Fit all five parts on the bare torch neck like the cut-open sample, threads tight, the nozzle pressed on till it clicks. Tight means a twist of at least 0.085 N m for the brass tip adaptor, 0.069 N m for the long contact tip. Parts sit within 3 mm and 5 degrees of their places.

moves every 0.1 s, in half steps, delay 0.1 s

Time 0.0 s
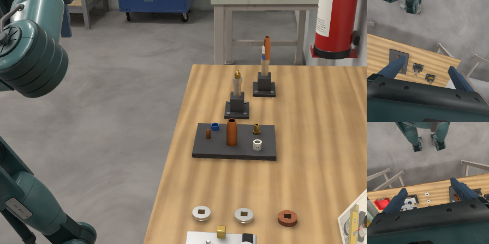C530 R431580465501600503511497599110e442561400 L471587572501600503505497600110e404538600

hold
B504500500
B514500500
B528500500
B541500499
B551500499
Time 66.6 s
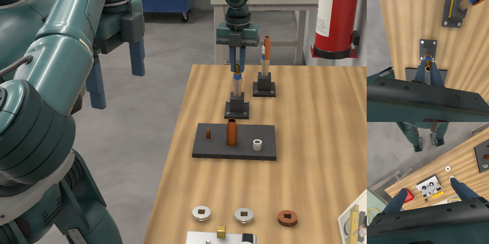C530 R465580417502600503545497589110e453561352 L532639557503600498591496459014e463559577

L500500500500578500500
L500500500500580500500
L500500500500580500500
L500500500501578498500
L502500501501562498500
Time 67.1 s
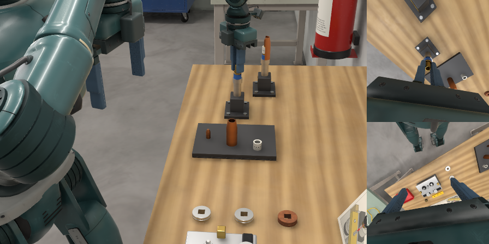C530 R465580417502600503545497589110e453561352 L532639555501600497539497408013e462560578

L500500500500530500500
L500500500
hold
hold
L500500500500500500515
L500500500500500500509
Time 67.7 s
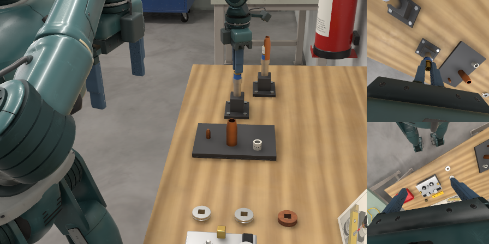C530 R465580417502600503545497589110e453561352 L532639555501600497519497402014e462560578

hold
hold
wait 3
L500500500500474500500
L500500500500426500500
L500500500500392500500
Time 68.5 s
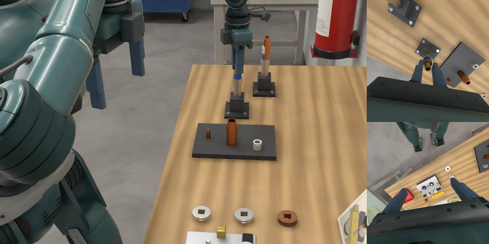C530 R465580417502600503545497589110e453561352 L532640555501600497534497406022e462560578

L500500500500382500500
L500500500500382500500
L500500500500382500500
L500500500498380499500
L500500500498380499500
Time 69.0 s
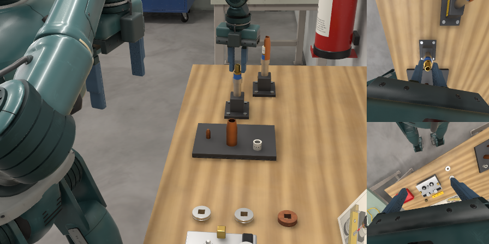C530 R465580417502600503545497589110e453561352 L532640558503600499599497488022e463558577

L500498500500382500500
L500500500500380500500
L500500500500380500500
L498500499500380500500
L500500500500380500500
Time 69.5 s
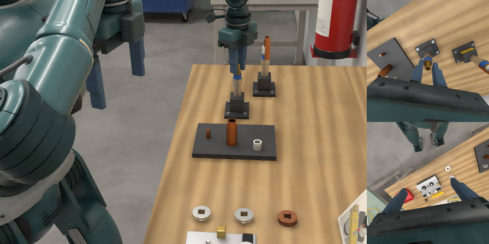C530 R465580417502600503545497589110e453561352 L529639559503600503554496584022e464555576

L500500500498380499500
L500500500498408499500
L500500500500456500500
hold
hold
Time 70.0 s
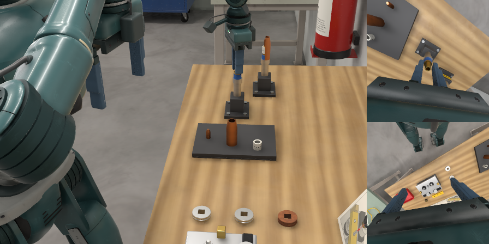C530 R465580417502600503545497589110e453561352 L528639558500600503481497598022e464554575

hold
hold
L498500499500500500494
hold
L500500500500500500494
L500500500500500500494
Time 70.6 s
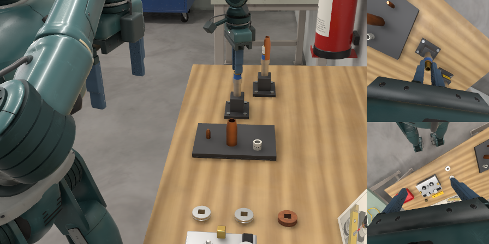C530 R465580417502600503545497589110e453561352 L528640558500600504481497598014e464554575

L500500500500500500495
hold
L500500500500500500495
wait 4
L500500500500518500500
L500500500500550500500
L500500500500572500500
L500500500500566500500
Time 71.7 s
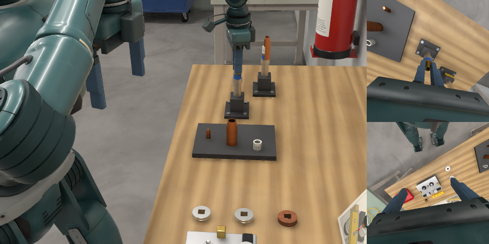C530 R465580417502600503545497589110e453561352 L528640558501600503505497600014e464554575

L500500500502546501500
L500500500502532501500
L502500501500528500500
L500500500500526500500
L500500500500526500500
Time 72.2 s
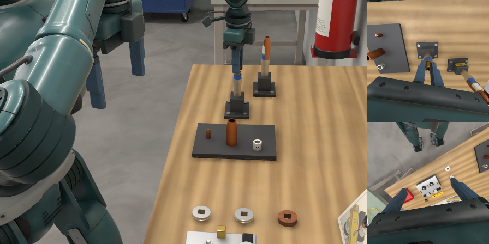C530 R465580417502600503545497589110e453561352 L529640559502600503542497591014e464555576

L500500500500526500500
L500500500500526500500
L500500500500526500500
L500500500500538500500
L500500500500560500500
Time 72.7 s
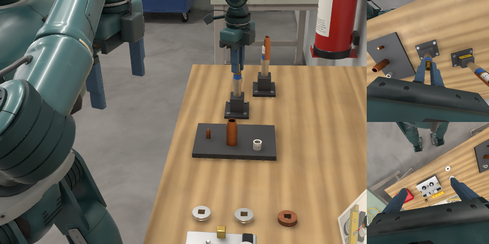C530 R465580417502600503545497589110e453561352 L530640559503600502564497577014e463556576

L500500500500574500500
L502500501503578499500
L502500501503576499500
L502500501500556500500
L502500501500538500500
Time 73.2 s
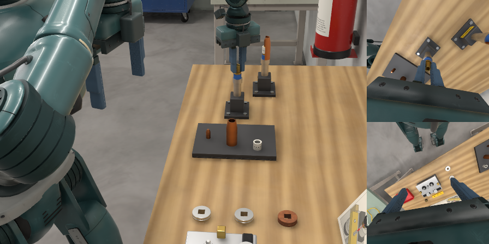C530 R465580417502600503545497589110e453561352 L531639558503600500598497521014e463558577

L500500500501528498500
L500500500501526498500
L500500500499490502500
hold
hold
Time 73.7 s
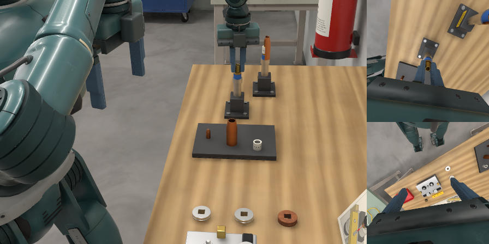C530 R465580417502600503545497589110e453561352 L531640558503600500599497510014e463558577

hold
hold
L500500500500500500514
L500500500500500500509
hold
hold
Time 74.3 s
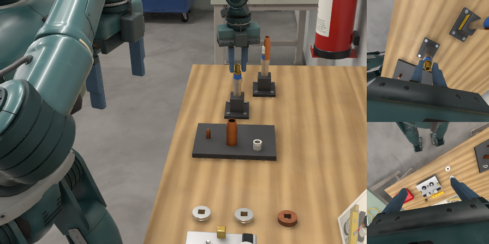C530 R465580417502600503545497589110e453561352 L531640558503600500599497511022e463558577

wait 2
L500500500500480500500
L500500500500442500500
L500500500500416500500
L500500500500408500500
L500500500500428500500
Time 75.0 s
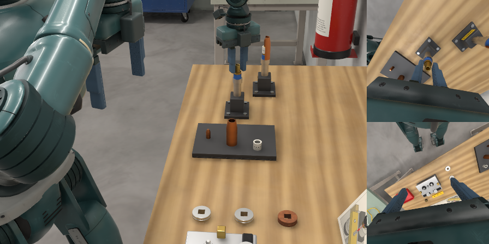C530 R465580417502600503545497589110e453561352 L531640559503600501589497546022e463557576

L501500498500466500500
hold
L500500500
hold
hold
hold
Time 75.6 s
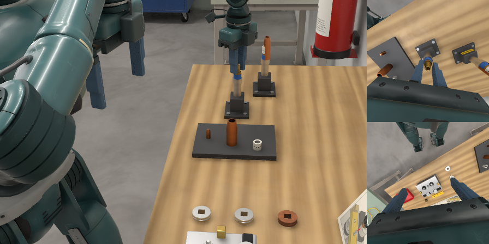C530 R465580417502600503545497589110e453561352 L530640559502600502570497572022e464556576

L500500500500500500477
hold
hold
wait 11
L500500500500504500500
L500500500500512500500
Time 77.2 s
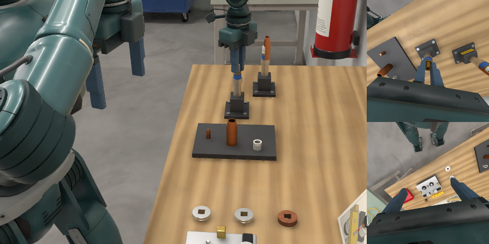C530 R465580417502600503545497589110e453561352 L530640559502600502570497572013e464556576

L500500500500520500500
L500500500500520500500
L500500500500494500500
hold
hold
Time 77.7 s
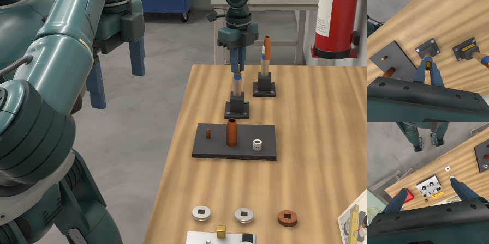C530 R465580417502600503545497589110e453561352 L530640559502600501575497566013e464557576

hold
hold
L500500500500500500515
L500500500500500500510
hold
hold
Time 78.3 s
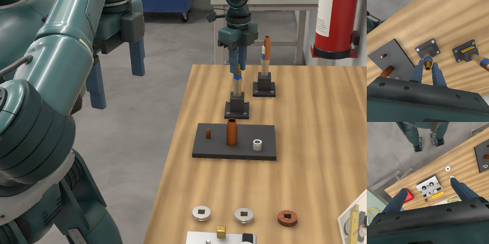C530 R465580417502600503545497589110e453561352 L530640559502600502573497568023e464557576

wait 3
L500494500500498500505
L500488500500494500509
L500482500500490500500
L500478500500488500500
L500474500500486500500
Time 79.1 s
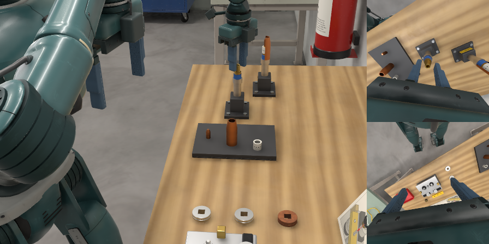C530 R465580417502600503545497589110e453561352 L530636559502600502569497573032e463555576

L500474500500484500500
L500484500
L500496500500496500503
hold
hold
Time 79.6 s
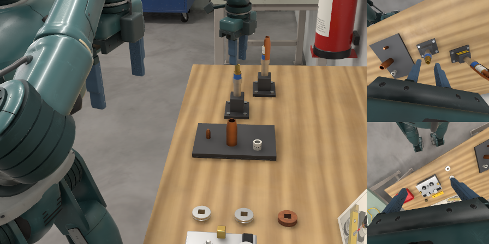C530 R465580417502600503545497589110e453561352 L530632559502600502563497578035e462554576

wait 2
L500500496500498500500
L501498489500496500500
L500496480500492500500
L500494471500488500500
L502494463500484500500
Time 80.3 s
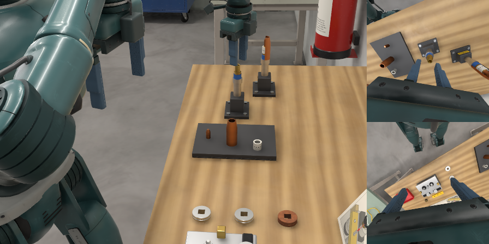C530 R465580417502600503545497589110e453561352 L530632555502600502559497581035e463554576

L503494455500480500500
L504500444500478500500
L507504439500476500500
L508510435500474500500
L509514434500472500500
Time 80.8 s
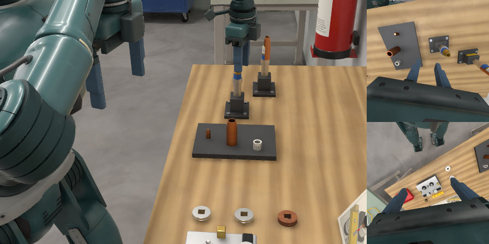C530 R465580417502600503545497589110e453561352 L531632541502600503542497591035e470560575

L508518431498470499500
L509520429498468499500
L510522427500468500500
L511524430499468502503
L513530431500468500500
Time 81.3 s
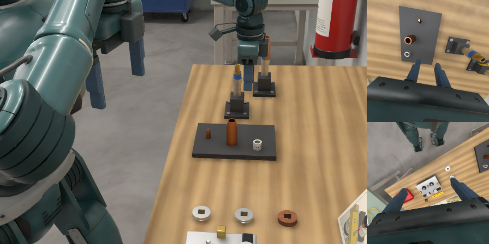C530 R465580417502600503545497589110e453561352 L533637522501600503514497599035e482585572

L511532434500468500500
L510536441500470500500
L509542449500470500500
L506550463500472500500
L504554478501474498500
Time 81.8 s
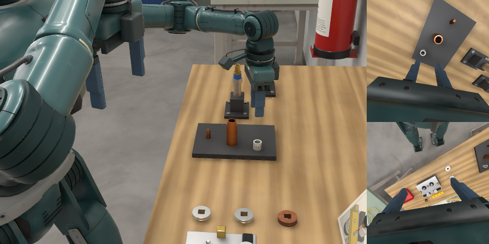C530 R465580417502600503545497589110e453561352 L535647505499600503485497599038e491605561

L501554489499478497500
L498550495498480499500
L500542500500484500500
L500534500500486500500
L501522498500490500500
